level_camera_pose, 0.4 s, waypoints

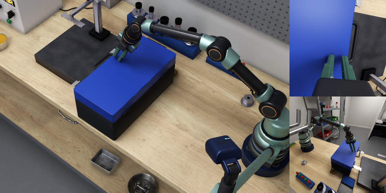R -84 1209 1203, -35 91 22, -73 -41 55, 14. Camera 1396, 1 77 64, 100 -2 0
R479802551465591522427459555014

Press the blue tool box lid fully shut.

R480798550466591521427460555040
